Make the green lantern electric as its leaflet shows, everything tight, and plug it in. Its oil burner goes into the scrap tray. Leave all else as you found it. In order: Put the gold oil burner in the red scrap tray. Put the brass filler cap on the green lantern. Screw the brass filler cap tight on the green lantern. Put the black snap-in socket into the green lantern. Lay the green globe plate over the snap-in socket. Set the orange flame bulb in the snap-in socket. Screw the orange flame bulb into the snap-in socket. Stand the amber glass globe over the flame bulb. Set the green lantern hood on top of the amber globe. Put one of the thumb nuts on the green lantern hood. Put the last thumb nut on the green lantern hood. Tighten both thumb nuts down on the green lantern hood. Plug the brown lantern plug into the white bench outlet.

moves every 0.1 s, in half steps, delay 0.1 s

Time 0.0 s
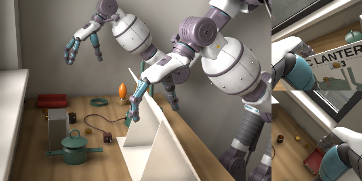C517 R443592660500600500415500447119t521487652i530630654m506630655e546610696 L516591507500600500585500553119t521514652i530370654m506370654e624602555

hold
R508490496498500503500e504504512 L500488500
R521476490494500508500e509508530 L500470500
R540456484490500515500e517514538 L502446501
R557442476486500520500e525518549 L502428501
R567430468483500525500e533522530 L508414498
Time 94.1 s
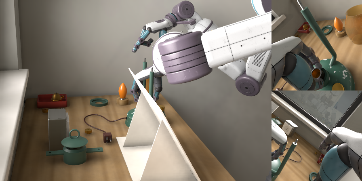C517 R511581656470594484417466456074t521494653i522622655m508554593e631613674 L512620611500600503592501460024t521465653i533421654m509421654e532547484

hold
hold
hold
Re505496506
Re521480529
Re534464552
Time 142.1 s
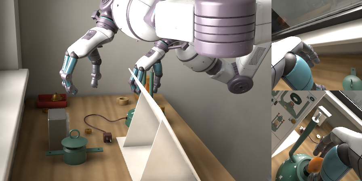C517 R512609611500600501418501443049t521523653i534593654m509592654e617611675 L464577516500600500567500574062t521483653i533401655m509401654e545520439

R499498502496414499500e451452551
R500500500497420498500e445460535
R497496501498448499500
R499498502498478499500
R500500500
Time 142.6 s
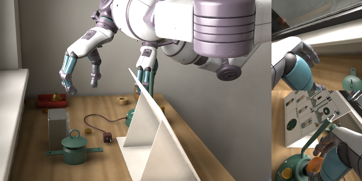C517 R512609611500600500466500406048t521524653i534593654m509592654e606600687 L463577516500600500567500574062t521483653i533401655m509401654e545520439

hold
hold
R500500500
Rt500502500i500499500m500499500
Rt500505500i500495500m500496500
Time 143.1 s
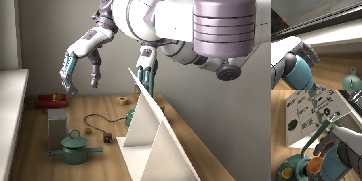C517 R512609611500600500466500406048t521524653i534593654m509592654e606600687 L464577516500600500567500574062t521483653i533401655m509401654e545520439

Rt500508500i500492500m500492500
Rt500510500i500490500m500490500
Rt500499500i499500500m500501500
Rt501506498i500498499m500499499
Rt502516496i499493498m499494498
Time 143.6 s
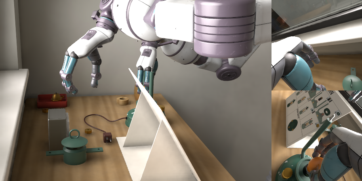C517 R512609611500600500466500406035t521530653i533586655m509586654e606600687 L464577516500600500567500574062t521483653i533401655m509401654e545520439

Rt503527492i499486497m499487496
R500500500500506500500t502526493
R498500499500534500500i498487497m500489497
R499500497500564500500t502526492e546530475
R499502497500582500500e554544459
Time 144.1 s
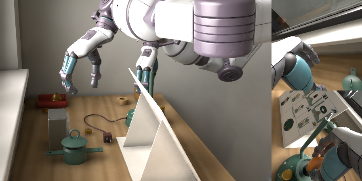C517 R511609611500600500452500412028t522534653i533583654m509582654e607601687 L464577516500600500567500574062t521483653i533401655m509401654e545520439

R501502498502586501500e550550444
R499502497502586501500e541552433
R498502499502586501500e528554423
R498504499502584501500e516552416
R499504497502584501500e506550410
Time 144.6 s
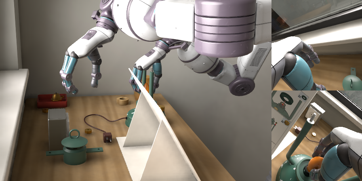C517 R511609611501600499405500468028t521534653i533583654m509582654e618613672 L464577516500600500567500574062t521483653i533401655m509401654e545520439

R499504497502584501500
R498504499503584499500
R498504499503586499500
R498504499503582499500
R499504497503554499500
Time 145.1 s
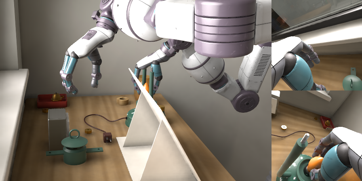C517 R512609611500600499408500540028t521534653i533583654m509582654e616624648 L464577516500600500567500574062t521483653i533401655m509401654e545520439

hold
hold
R500504500501500498500
hold
R498504499t502513497i499493498m500494498
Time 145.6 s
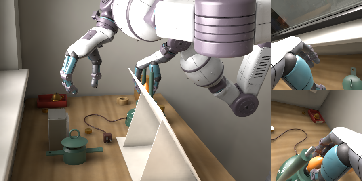C517 R512609611500600500416500554028t521534652i533583654m509582654e613626640 L464577516500600500567500574062t521483653i533401655m509401654e545520439

Rt499500500i500499500m500499500
R498504499500482500500t500499500i500501500m500501500
R498504499500448500500
R500504500500422500500t501500500i500501500m500501500
R502500501498414499500i500502500m500501500
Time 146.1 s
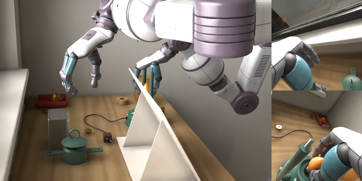C517 R511609611500600501406500535032t520531653i533585654m509584654e615625645 L464577516500600500567500574062t521483653i533401655m509401654e545520439

R502500501498414499500t500496500i500505500m500505500
R500500500497416501500t500491500i500508500m500509500
R500500500497416501500t500492500i500506500
R499498502497414501500t500496500i500503500m500504500
R499500502498414499500
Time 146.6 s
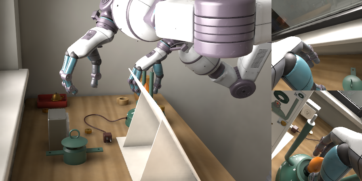C517 R512609611500600501407500462049t521524653i533593655m509593654e618615669 L464577516500600500567500574062t521483653i533401655m509401654e545520439

R499500502497414498500m500499500e467444574
R499500502497414498500e456448557
R499498502496414499500e446452543
R499498502496432499500
R500500500497462498500
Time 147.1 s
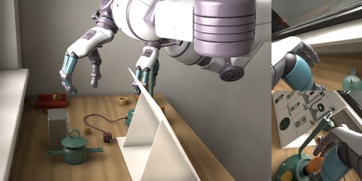C517 R512609611499600501457500410049t521523653i533593655m509592654e609601687 L464577516500600500567500574062t521483653i533401655m509401654e545520439

R500500500
hold
hold
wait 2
Rt501503500i500497500m500497500
Rt501507500i500493500m500494500
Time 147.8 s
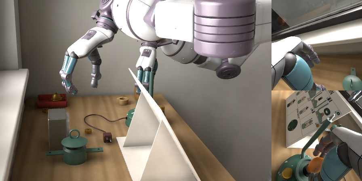C517 R511609611500600500466500406048t521524653i533593655m509592654e605598689 L464577516500600500567500574062t521483653i533401655m509401654e545520439

Rt500510500i500490500m500491500
Rt500511500i500489500m500490500
Rt500501500i500499500m501500500
Rt501509498i500499499m500498499
Rt502520494i499494497m500493496
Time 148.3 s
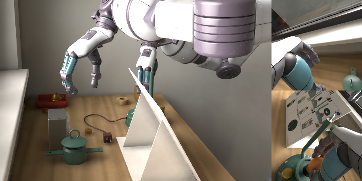C517 R512609611500600500466500406033t521530653i534583655m509585654e605598689 L464577516500600500567500574062t521483653i533401655m509401654e545520439

Rt502525493i499490497m499490496
R498500499500518500500t502523493
R499500497500550500500t502525493i498487497m499487496e537524484
R501500498502574501500e553540468
R501500498501586503500e554548452
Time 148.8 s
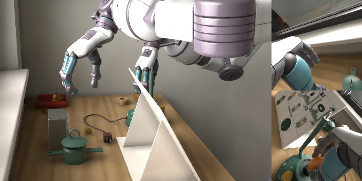C517 R512609611501600500447500415029t521533653i533582654m508583654e608600688 L464577516500600500567500574062t521483653i533401655m509401654e545520439

R498500499501588503500e548552441
R498502499499586502500e536554430
R498502499502586501500e524554419
R500502500502584501500e511554413
R498502499502584501500e501550406
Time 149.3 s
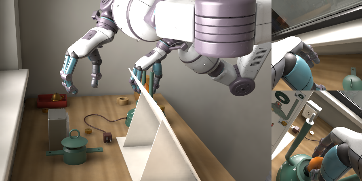C517 R512609611501600499403500474029t521533653i533582654m508583654e618613672 L464577516500600500567500574062t521483653i533401655m509401654e545520439

R498504499502584501500
R498502499502586501500
R498504499503588499500
R499504497503570499500
R499502497503538499500
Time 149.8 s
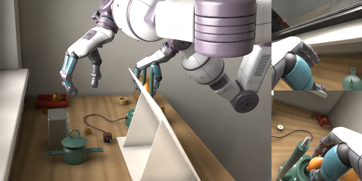C517 R511610611500600499411500546029t521533653i533582654m508583654e615624647 L464577516500600500567500574062t521483653i533401655m509401654e545520439

hold
hold
Rt502520495i499491498m500491497
R500502500500496500500t501507498i500497499m500497499
R498502499500466500500t500499500i500501500m500501500
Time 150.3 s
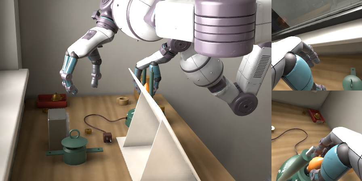C517 R512610611500600500416500554029t521533653i533582654m508583654e613625642 L464577516500600500567500574062t521483653i533401655m509401654e545520439

R500504500500434500500e527478584
R501502503500416500500i500501500m500501500e531466608
R501502503498414499500t499500500i500501500m500501500
R499498502497416501500t500498500i500503500m500503500
R500498500497416501500t500493500i500507500m500507500
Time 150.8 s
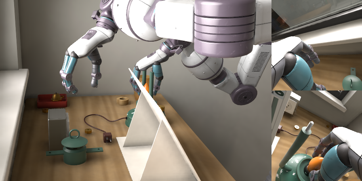C517 R511610611501600502400501498034t521530653i533584654m508585654e617619660 L464576516500600500567500574062t521483653i533401655m509401654e545520439

R500498500496416499500t500492500i500508500m501508501
R499498502496414499500t500495500m501504501e486444585
R499498502496414499500t500499500i500502500e475444572
R499498502496414499500e463446562
R497496501496414499500e451448551
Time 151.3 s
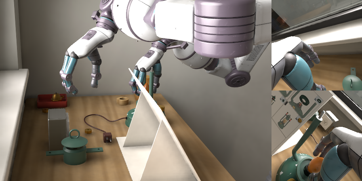C517 R512610611500600501428501431049t521523653i533592654m509592655e615606682 L464577516500600500567500574062t521483653i533401655m509401654e545520439

R499500502497420498500m500501500e446456536
R497498501498448499500
R499498502498478499500
hold
hold
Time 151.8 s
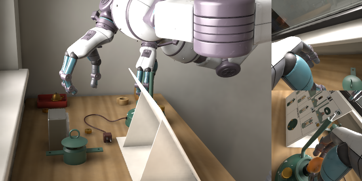C517 R511610611500600500466500406049t521523653i533592654m509593655e605597690 L464577516500600500567500574062t521483653i533401655m509401654e545520439

hold
hold
Rt500502500i500499500m500498500
Rt500505500i500495500m500494500
Rt500508500i500492500m500491500
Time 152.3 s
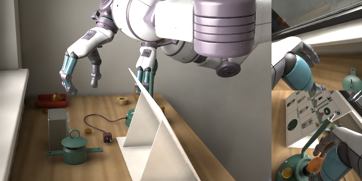C517 R511609611500600500466500406047t521524653i533592654m509592655e605597690 L464577516500600500567500574062t521483653i533401655m509401654e545520439

Rt500510500i500490500m500490500
Rt500509500i500496500m500494500
Rt500498500i500495500m500499500
Rt501505498i500498499m500496498
Rt502516496i499493498m500491496
Rt503527493i499490497m499487495
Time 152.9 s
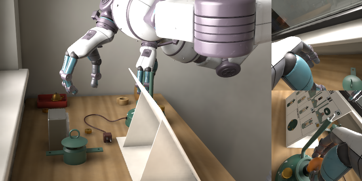C517 R511609611500600500466500406032t521530653i534582654m509583655e605597690 L464577516500600500567500574062t521483653i533401655m509401654e545520439

Rt503529492i499489497m499486495
R500500500500506500500i499488497
R499500497500532500500i498488497
R499500497500564500500e546532478
R501500498500582500500e556546461
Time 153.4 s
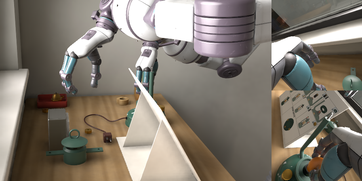C517 R511609611501600500453500412029t522532653i534581654m509582654e607597690 L464577516500600500567500574062t521483653i533401655m509401654e545520439

R501502498499586502500e552554448
R499502497501586503500e541556436
R501502498502586501500e529558425
R498502499502584501500e517556415
R498502499502584501500
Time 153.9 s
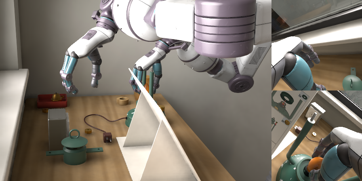C517 R512609611501600499406501467029t522532653i533581654m508582654e618610676 L464576516500600500567500574062t521483653i533401655m509401654e545520439

R499502497502584501500
R499502497502584501500
R498502499503586499500
R498502499503582499500
R499502497503554499500
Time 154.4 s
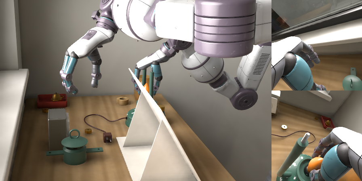C517 R511610611500600499408501539029t520532653i534580654m508582654e616622652 L464577516500600500567500574062t521483653i533401655m509401654e545520439

R499502497503524499500
hold
hold
hold
hold
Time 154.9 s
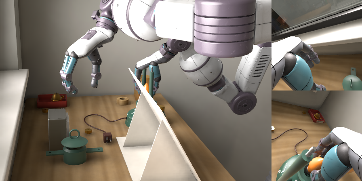C517 R511610611500600500416500554029t519532653i534580654m509583654e612625644 L464577516500600500567500574062t521483653i533401655m509401654e545520439

Rt503514497i499494499m500492498
R500502500500496500500t500499500i500499500m500499500
R500502500500466500500i500501500m500501500
R500502500500434500500
R502502501500416500500t500501500i500501500m500501500e533464605
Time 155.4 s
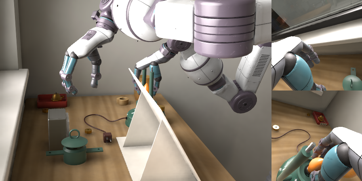C517 R511610611500600501409500541033t519529653i534581655m508584655e613624646 L464577515500600500567500574062t521483653i533401655m509401654e545520439

R501500503497414501500t500499500i500501500m500501500e528456608
R501498503497416501500t500496500i500506500m500505500
R500498500496416499500t501493500i500510500m500508500
R500498500496416499500t502494500i500511500
R499498502496414499500t502497500i500505500
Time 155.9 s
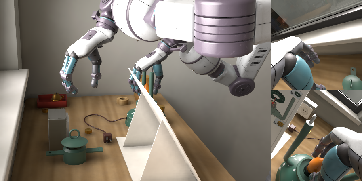C517 R512610611500600501405501469046t519524653i534590655m508591655e618613672 L464577516500600500567500574062t521483653i533401655m509401654e545520439

R499498502497414501500t501500500e477442574
R499498502497414501500e463448557
R500500500497414498500i500499500m501500500e452452545
R499500502497420498500e446456536
R497496501497448498500
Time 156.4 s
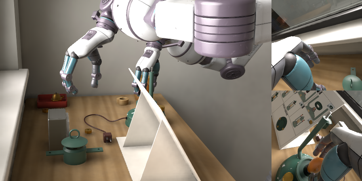C517 R512610611500600501452501413049t521523653i534593655m509593655e610599689 L464577516500600500567500574062t521483653i533401655m509401654e545520439

hold
R502498501498496499500
hold
hold
Rt501504500i500496500m500496500
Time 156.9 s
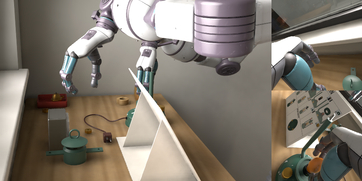C517 R512609611500600500466500406049t521523653i534593655m509593655e605595692 L464577516500600500567500574062t521483653i533401655m509401654e545520439

R498500499t501507500i500493500m500492500
Rt500510500i500490500m500490500
Rt500511500m500494500
Rt500498500i500494500m500494500
Rt500504499i500497499m500497499
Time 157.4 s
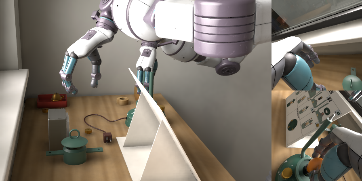C517 R511609611500600500466500406032t521531654i534584655m509583655e605595692 L464577516500600500567500574062t521483653i533401655m509401654e545520439

Rt501515496i499492498m499492497
Rt503527492i498489496m499489495
R500500500500518500500t503529491i498488496m499488495
R500500500500550500500t503529491i498486496m499487495e538524487
R501500498500576500500t504528492e554538471
R501502498500584500500e554548457
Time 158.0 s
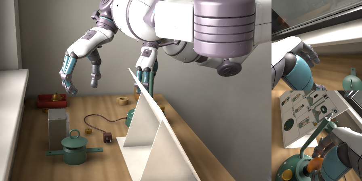C517 R511609611501600500453500412029t520532653i534582654m509582654e608597691 L464577516500600500567500574062t521483653i533401655m509401654e545520439

R500502500502586501500e545554444
R500502500502588501500e534558432
R498502499502588501500e522560421
R499502497502586501500e509558412
R501502498503584502500t507528492e496556406
